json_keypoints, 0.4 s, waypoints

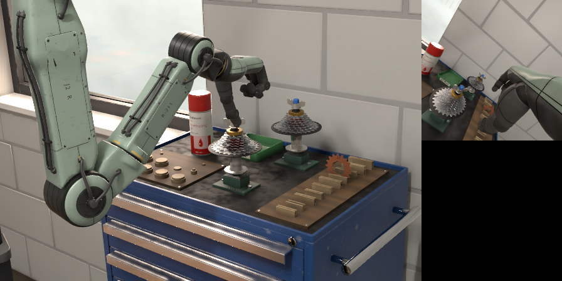R 526 154 230, 37 15 -92, 82 41 40, 53, tips 19 7 149, 19 105 150, 8 52 90, -13 48 80. Base. Camera -190 -1109 656, 42 85 -33, 89 -46 -5
{"arm": {"points": [481.6, 135.6, 340.3, 496.3, 139.1, 215.7, 556.3, 168.9, 245.2], "thumb": [19.3, 6.7, 148.6], "index": [19.3, 105.5, 150.0], "middle": [8.3, 52.5, 90.0], "ring": [-13.3, 48.3, 79.6]}, "base": [0.0, 0.0, 0.000]}

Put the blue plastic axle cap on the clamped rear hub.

{"arm": {"points": [466.0, 109.9, 338.5, 491.9, 118.3, 216.1, 551.8, 139.0, 251.9], "thumb": [19.8, 6.6, 148.2], "index": [19.4, 105.3, 149.8], "middle": [8.3, 52.5, 90.1], "ring": [-13.3, 48.5, 79.2]}}
